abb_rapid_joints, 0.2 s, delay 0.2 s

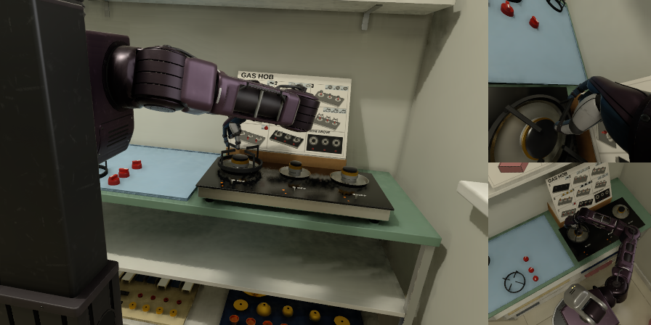R joints 69 55 -71 96 78 -64 -8, 535 -206 127, -3 -14 -99, 70 70 -13, 31, tips 13 10 105, 14 69 105, 5 38 53, -9 36 47, -18 35 42. Torso joints 707. Base. Camera -459 -391 417, 94 13 -33, 16 -98 6
MoveAbsJ [69.5,54.7,-70.7,96.2,77.9,-63.6,-7.7], vmax, fine, tool0;
g_MoveTo 30.8;
Set_thumb [13.5,9.8,104.8];
Set_index [13.6,68.8,105.4];
Set_middle [5.4,37.6,53.1];
Set_ring [-8.9,36.0,46.6];
Set_little [-18.3,35.4,42.3];
Set_torso [707.1];
Set_base [0.0,0.0,0.0];

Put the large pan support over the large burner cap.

MoveAbsJ [68.8,54.6,-70.8,95.7,77.7,-62.8,-8.1], vmax, fine, tool0;
g_MoveTo 15.8;
Set_thumb [14.9,35.7,99.7];
Set_index [15.4,44.2,100.4];
Set_ring [-9.2,36.3,46.3];
Set_little [-17.9,35.4,42.3];
Set_base [0.0,0.1,0.0];
